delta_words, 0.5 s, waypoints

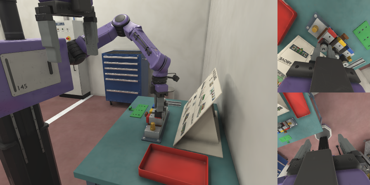R -138 43 369, 0 100 0, -47 0 -88, 94. L 88 342 709, 0 100 0, -23 0 97, 25. Base. Camera 468, -1 35 94, 100 2 0

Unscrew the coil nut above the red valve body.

R right 0 L up 3 away 1 ccw 7 close 6 B500500500
